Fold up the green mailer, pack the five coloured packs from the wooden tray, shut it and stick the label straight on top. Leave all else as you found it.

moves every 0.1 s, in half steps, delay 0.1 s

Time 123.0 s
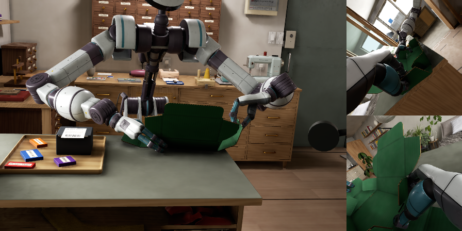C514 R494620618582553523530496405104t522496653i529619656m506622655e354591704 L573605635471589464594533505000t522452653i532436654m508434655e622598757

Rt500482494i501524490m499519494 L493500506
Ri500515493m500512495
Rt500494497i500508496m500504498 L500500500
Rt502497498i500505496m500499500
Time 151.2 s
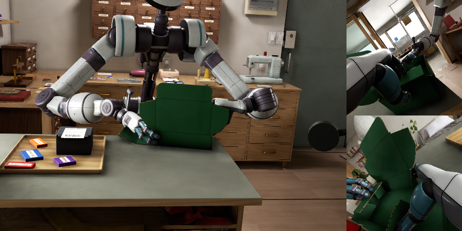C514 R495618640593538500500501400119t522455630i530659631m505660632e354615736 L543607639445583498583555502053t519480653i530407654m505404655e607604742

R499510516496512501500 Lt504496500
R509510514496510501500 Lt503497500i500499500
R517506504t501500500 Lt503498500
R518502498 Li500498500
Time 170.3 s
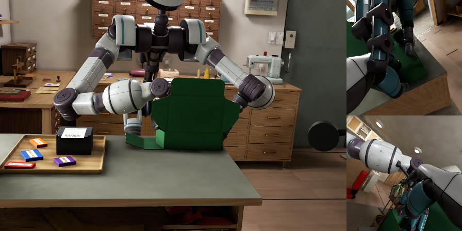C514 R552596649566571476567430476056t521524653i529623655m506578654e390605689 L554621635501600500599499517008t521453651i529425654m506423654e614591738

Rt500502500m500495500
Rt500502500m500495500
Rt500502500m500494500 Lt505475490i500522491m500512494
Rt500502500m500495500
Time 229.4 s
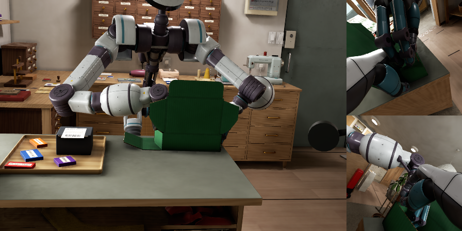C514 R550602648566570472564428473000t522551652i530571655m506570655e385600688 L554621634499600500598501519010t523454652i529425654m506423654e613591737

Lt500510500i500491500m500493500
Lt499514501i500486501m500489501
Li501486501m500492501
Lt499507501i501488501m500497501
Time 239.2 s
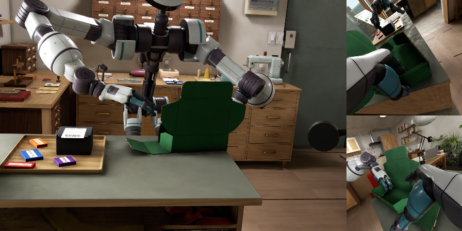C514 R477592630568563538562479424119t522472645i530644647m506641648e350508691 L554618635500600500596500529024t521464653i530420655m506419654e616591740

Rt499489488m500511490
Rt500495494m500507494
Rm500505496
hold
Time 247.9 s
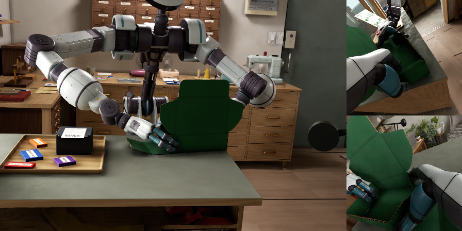C514 R504618620583547531534501406119t521469642i529645644m506644645e361546679 L556618636500600500596500529003t522452651i530429653m506429652e616591742

Li499518493
L500502500
L500504500
L500506500
L500510500
L500514500
L500518500
L500520500
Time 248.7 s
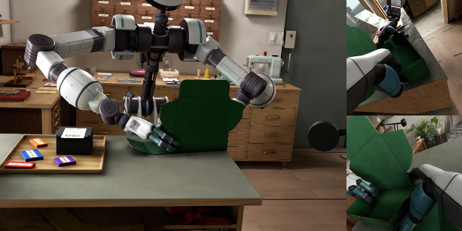C514 R504618620583547531534500406119t521469642i529646644m506644645e361546679 L556618636500600500596500529003t522452651i530429653m506429652e616591742

L500522500
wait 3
L498522498503500493500
L496522499506500489500
L495522497507500484500
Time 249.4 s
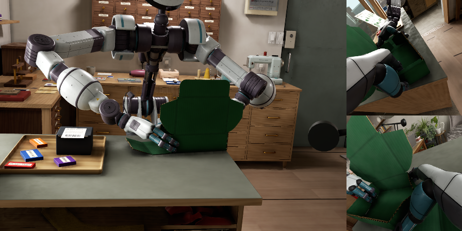C514 R504618620583547530534500406119t521469642i529646644m506644645e361546679 L556618636502600500596498530003t522452651i530429653m506429652e616590741

L493524497508500482500
L493526497508500480500
L495526497508502480500
L498526498
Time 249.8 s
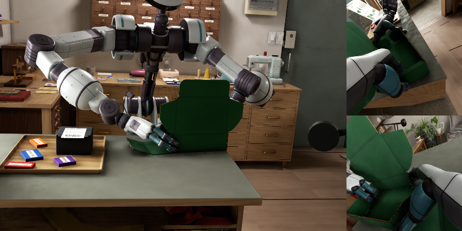C514 R504618620583547530534500406119t521469642i529646644m506644645e361546679 L556618636514599505594485529003t522454651i530430653m506430651e614587736

hold
L502526500502500498500
hold
hold
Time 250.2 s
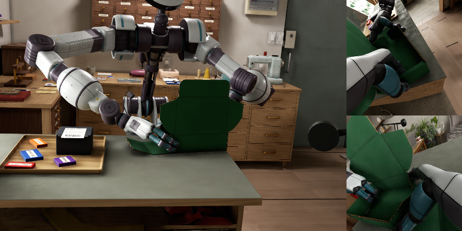C514 R504618620583547530534500406119t521469642i529646644m506644645e361546679 L555618636518598506594482529003t522454652i530431652m506431651e614587735

L500526500t503477491i500513495m500504499
L500526498t501492498i500504499m500501500
L497524497t500501500i500499500m500499500
L495518497
L495508497t500499499i500498500m500498500
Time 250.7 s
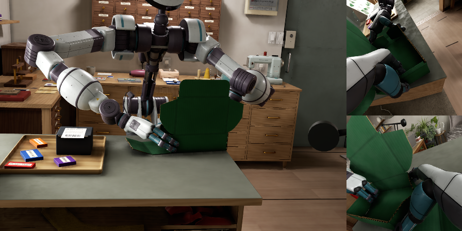C514 R504618620583547530534501406119t521469642i529646644m506644645e361546679 L555620635518598506594481529007t522457652i530430652m506430651e614587735

L494498499t500499499m500498500
Lt500500499i500497500m500497500
Li500497500
L500500498i500497500m500499500
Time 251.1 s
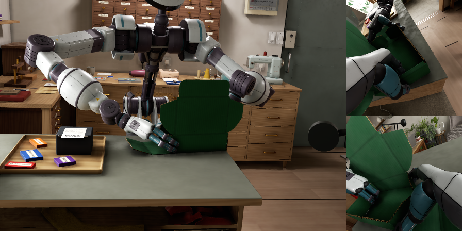C514 R504618620583547530534500406119t521469642i529645644m506644645e361546679 L554620635518598506594481529013t522461652i530427653m506428651e613587735

Lt500496499i500498500
hold
Lt500495498i499500500m500501500
L500500500500500502500t500501501i500495502m500494504
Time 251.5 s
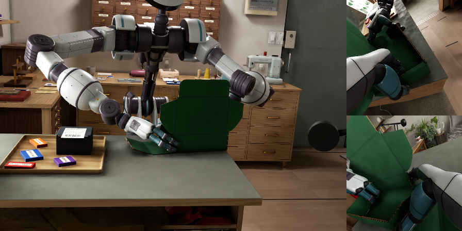C514 R504618620583547530534500406119t521469642i530645644m506644645e361546679 L554620635518598506594481529015t522461652i530425653m506427651e613587734

L504498501496500509500i500498502
L509496504494500518500t500502501i501500502m500494503
L513496505492500522500i500504500
L513498505494500520500t500495499i500502499m500502499
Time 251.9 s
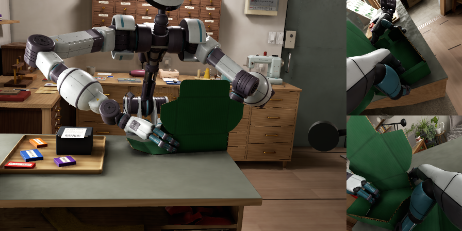C514 R504618620583547530534500406119t521469642i530644645m506644645e361546679 L555620635508600503595492529022t522464653i530422655m506420655e615590739

Ri500499500 L509500504495500515500t501487497i500505498m500505498
L504500501496500511500t501481495i500509497m500507498e509504514
Lt501483495i500510496
Li499509497m500504499
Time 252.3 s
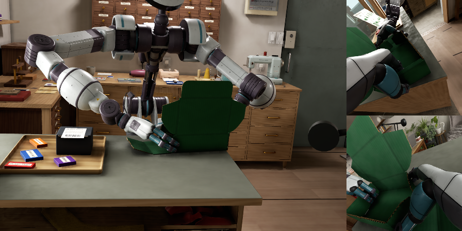C514 R504618620583547531534501406119t521469642i530645644m506644645e361546679 L557620636500600500596500529007t522455651i530428653m506427653e617591742

Lt502488496m500503499
hold
Li500507498
Lm500502500
Lt502488497
Lm500503499
Lt502487496i500507498
Lt502486496i500508498m500504499
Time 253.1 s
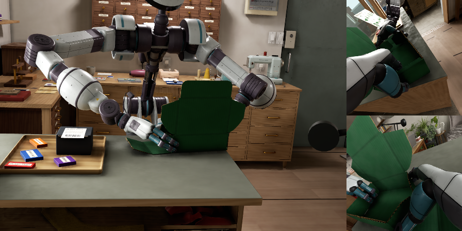C514 R504618620583547531534501406119t521469642i529645644m506644645e361546679 L556620636500600500596500529004t521454652i530429654m505429653e617591742

Lt501490497i500506498m500503499
L496500499t500497499i500502499m500501500
L494500499t500500499i500499500m500499500
L491500498t500501500i500499500
L491500498i500498500m500498500
L491500498t500499500m500498500
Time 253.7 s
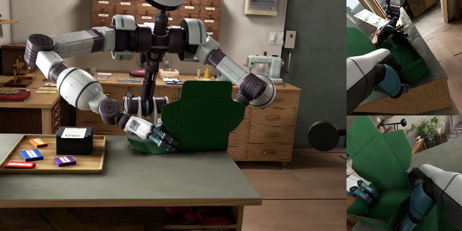C514 R504618620583547531534501406119t521469642i529645644m506644645e361546679 L556620636500600500596500529010t521458653i530428654m505428653e616591742

L493502497t500497499i500499500
L495502497
Lt501494498
Lt501493498
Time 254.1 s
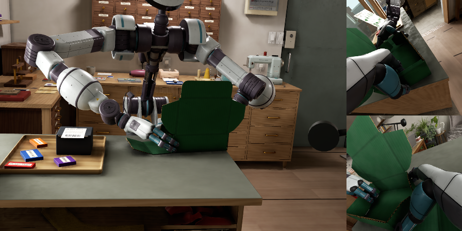C514 R504618620583547531534501406119t521469642i529645644m506644645e361546679 L555620635500600500596500529014t521461653i530426654m505426653e616591741

Lt501492498
Rt501502500i500498501m500499500 Lt501491497i499500499
Rt501506502i500495502m500498501
Rt501510504i500492504m500496502 Lt500490497
Rt501513506i500490505m500495502 L496500499
Rt501511505 Lt500490498
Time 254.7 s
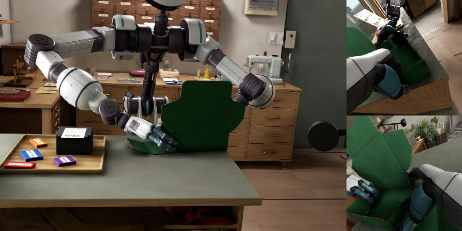C514 R504618620583547530534500406119t520472643i529643645m506642647e361546679 L555620635500600500596500529013t521459652i529425653m505426653e616591741

Rm500497501 Lt501497500i501495502m500498501
R505502505t502506502i501496502 Li501497501m500499501
Rt502503501i501498501m500498501 Lt501494499i501500500m501501500
R505502505t501501500i501499501m500499501 Lt501495499
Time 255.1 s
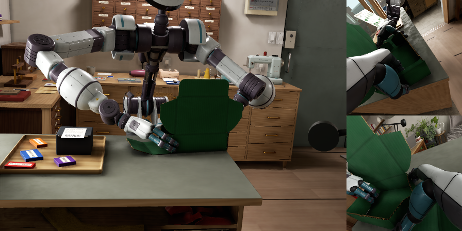C514 R504618620583547530534500406119t521475644i529642646m506641647e360546680 L555620635500600500596500529017t521461653i530422654m505424654e616591741

Rt501499499 Lt501496499i500501500m500501500
R507500505t501498499i500498501m500499500 Lt500497499i500498501
Lt500498499
Rt501499499i500498501 Lm500499500
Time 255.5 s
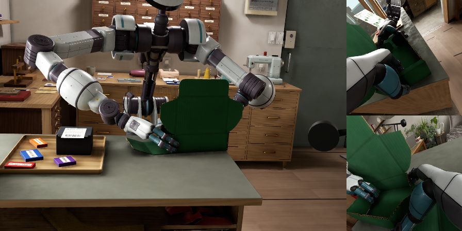C514 R504618620583547530534500406119t521473644i529643646m506642647e360547680 L555619635500600500596500529018t521462653i530423654m506425654e616591741

Rt500499499m499500500 Lt500497500i500499500
Lt501496499
Lt501493498i500502499m500501499
Lt501492498
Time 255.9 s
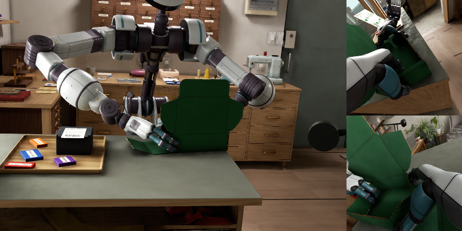C514 R504618620583547530534500406119t521472642i529643645m505642647e360547680 L555619635500600500596500529020t521463653i530422654m506424654e616591741

Ri500499500 Lt501491498i500503499m500502499
Ri500500499 Lt501488497i500504499m500503499
Rt500499500i500501500m500501500 Lt501486496i500505499m500504499
Ri500501500m500501499
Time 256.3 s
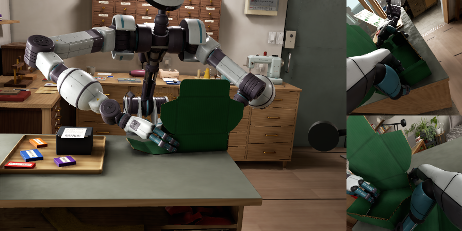C514 R504618620583547530534500406119t521472642i529644644m505642647e360547680 L555620635500600500596500529015t522460653i530425653m506425653e616591741

Rt500499499m500501499 Lt501489498m500502500
Lt500493498i499500500
Rt501499499 Lt500495499i500498500m500499500
Rt501498499i501497501 Lt500498499i500497501m500499500
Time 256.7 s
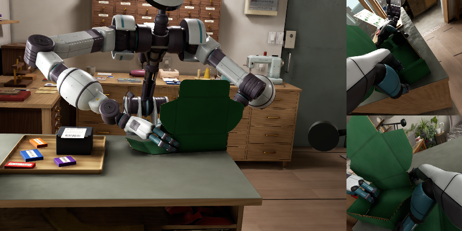C514 R504618620583547530534501406119t520472642i528647643m505643646e360546680 L555620635500600500596500529010t522458652i529427653m506427654e616591741

Rt501497499i501496501 Lt500499500i500497501m500498500
Lt499500500i500497501
Ri501497502 Lt500499500
Ri501497502 Lt500499500
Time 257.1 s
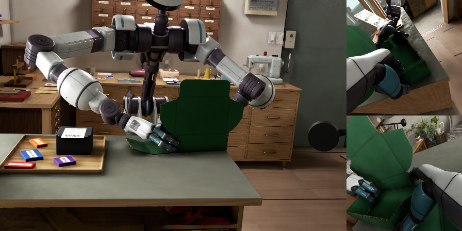C514 R504618620583547530534501406119t521470642i529645643m505643646e361546680 L555620635500600500596500529016t521460653i529423654m506425654e616591741

Li500499500
hold
Lt500497499
Lt500496499i500501500
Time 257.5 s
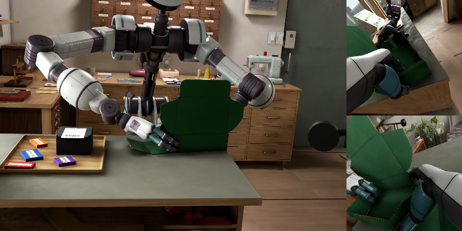C514 R504618620583547530534501406119t521469641i529645644m505643646e360547680 L555620635500600500596500529018t521462653i530422654m506425654e616591741

R501502504 Lt500495499
R501502506 Lt500493498i500502499m500501500
hold
R501500504 Li500501500
Li500501500
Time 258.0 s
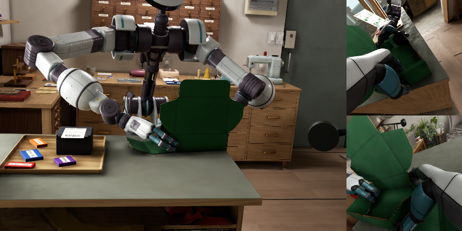C514 R504618621583547530534500406119t521469642i529645644m505643646e360547680 L555620635500600500596500529015t522460653i530424653m506425654e616591741

Rt499500500 Lt500492498i500502500m500502500
Lt500493499i500501500
Lt500494499m500501500
Rt499501500 Lt500496499i500499500
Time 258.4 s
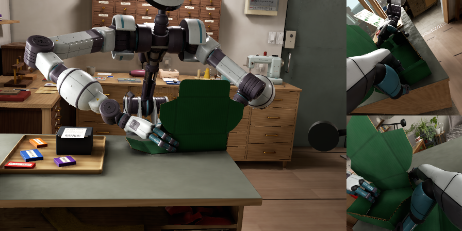C514 R504618621583547530534500406119t521469641i529645644m505643646e360547680 L555620635500600500596500529014t522460653i529425654m506426654e616591741

Lt500494499
Lt501488497i500504499m500503499
L500500498t501480494i500509497m501505498
Ri501496502 L502500500i500509497
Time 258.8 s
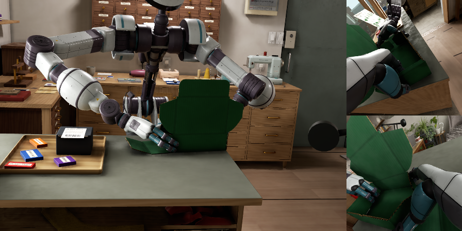C514 R504618621583547530534501406119t520471642i529645644m505643646e360547680 L555620635500600500596500529009t522457653i530428653m506427654e616591741

Rt500499500 L502500500t501481493i500508497m500506498
Li500507498
Rt500499500 L500498500
hold
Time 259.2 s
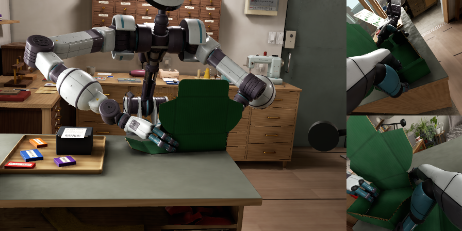C514 R504618621583547530534501406119t520470642i529645644m505643646e360547680 L556620635500600500596500529004t522454652i530429652m505429653e616591741

Ri501497502
Lt501484495
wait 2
Rt500496497i501500499m500503497
Rt501492493i501506494m500508493
Rt501491489i501510490m501511491
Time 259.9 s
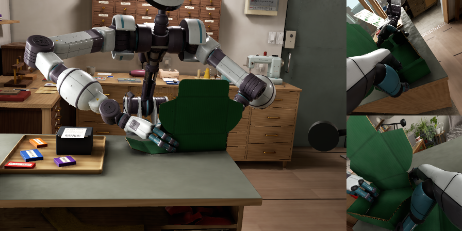C514 R504618621583547530534501406119t519466640i530646643m505646643e360547680 L556620635500600500596500529004t522453652i530429653m505429653e616591742

Rt503494493i501511490m501509493 Lt501483494i500508498m501507498
R500500500i500506495
Rt503499499i499501500m500502499
R496498499t502499499
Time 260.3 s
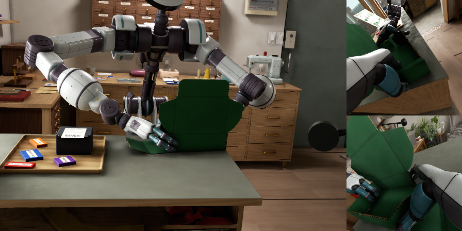C514 R504618621583547531534500406119t521460633i530656634m506655636e360547680 L556620635500600500596500529004t522454652i530429653m506429654e616591741

R483498496
R472498492t501499499
R463500492t500500501
R457498491t500501501
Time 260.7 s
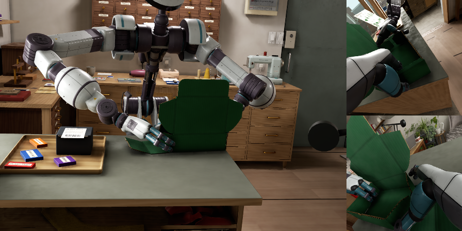C514 R499618620583547530534500406119t522460633i530655636m506655636e358544681 L555620635500600500596500529004t522454652i530429653m506429654e616591742

R445492489
R435482492498498500500
R428470497494494501500
R439458509489488504500
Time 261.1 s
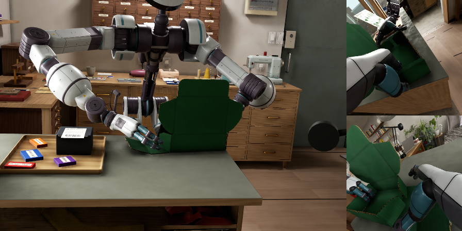C514 R487614619582548531536499407119t522461634i530655636m506655636e352537685 L556620635500600500596500529004t522454652i530429653m506429654e616591742

R456446522483480506500
R472438533479474507500 L500500500
R479434537479472507500e477452525
R481438537479474507500e477466525
